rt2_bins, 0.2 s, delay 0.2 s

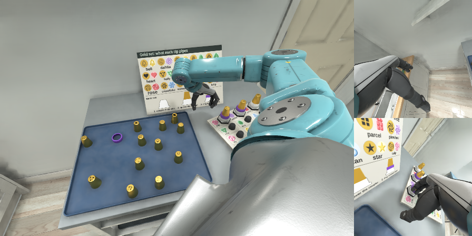R 339 -551 934, 0 -1 -100, -56 -83 1, 64, tips 15 7 124, 21 86 125, 4 86 126. L 520 226 1426, 0 0 -100, -100 0 0, 96, tips 15 12 123, 21 -106 124, 4 -106 125. Base. Head -52 46. Camera 104 -63 1405, 43 -55 -72, -79 -62 0

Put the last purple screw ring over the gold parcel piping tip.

0 141 146 126 129 127 155 84 128 128 128 128 128 128 128 128 128 128 128 128 128 128 128 0 128 128 128 128 128 128 128 128 128 128 128 128 128 128
